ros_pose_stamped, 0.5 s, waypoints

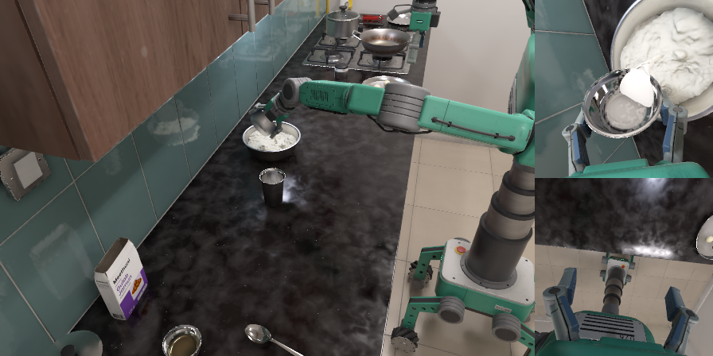R 401 5 1190, 0 0 -100, 0 -100 0, 116. L 815 226 989, 66 -18 -73, -74 5 -67, 88. Base. Camera 265 1263 1669, 37 -70 -61, -90 -43 -5
right_pose: {position: {x: 0.4014, y: 0.0052, z: 1.1904}, orientation: {x: 1.000, y: 0.000, z: -0.001, w: 0.001}}
right_gripper: {position: 0.1160}
left_pose: {position: {x: 0.8152, y: 0.2258, z: 0.9890}, orientation: {x: -0.618, y: 0.696, z: -0.305, w: 0.201}}
left_gripper: {position: 0.0877}
base: {forward: 0.0000, left: 0.0000, turn_left: 0.000}

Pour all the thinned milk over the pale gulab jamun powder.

right_pose: {position: {x: 0.4013, y: 0.0053, z: 1.1904}, orientation: {x: 1.000, y: 0.000, z: -0.001, w: 0.001}}
left_pose: {position: {x: 0.8165, y: 0.2119, z: 0.9940}, orientation: {x: -0.476, y: 0.777, z: -0.300, w: 0.281}}
left_gripper: {position: 0.0783}
base: {forward: 0.0000, left: 0.0001, turn_left: 0.000}
